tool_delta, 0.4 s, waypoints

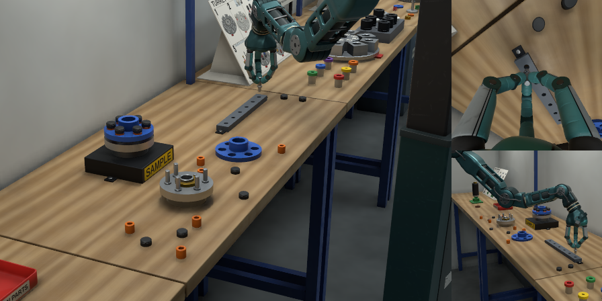R 110 685 2189, 0 100 0, 11 0 -99, 4, tips 0 -10 152, 10 6 152, -9 5 152. Base. Camera 760, 0 39 92, 100 -1 0

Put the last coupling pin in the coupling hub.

R496510493500500500496t500508496i489494494m511494493 B501500500
